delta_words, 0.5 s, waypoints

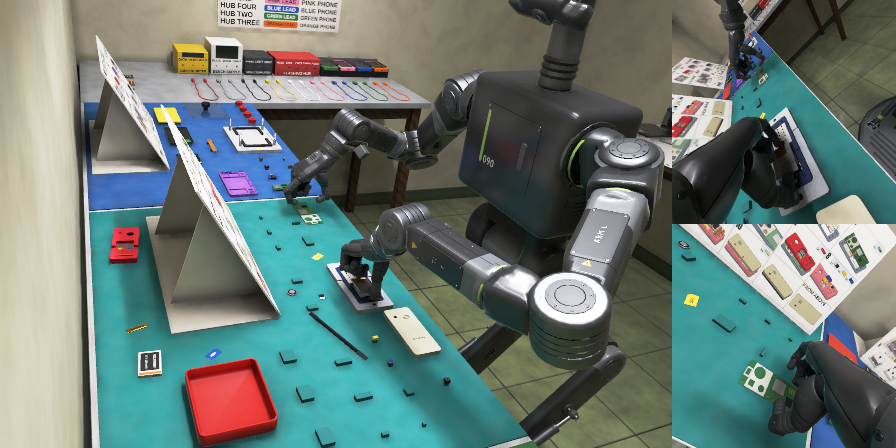R -1 611 1230, 0 100 0, -91 0 -41, 30, tips 16 16 107, 16 78 108, 6 44 74, -10 40 66, -22 39 59. L 128 618 907, -7 100 -3, 38 0 -92, 25, tips 16 -19 106, 16 -74 107, 6 -43 68, -10 -42 61, -22 -41 55. Base. Camera 634, 6 47 88, 99 -12 0

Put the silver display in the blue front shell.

R right 1 up 1 away 1t500500500i500499500m500500500r500500500l501500500 L right 1 down 4 near 1 tipaway 0 close 2t501498500i500502499m500500501r501501501l500500500 B500500500
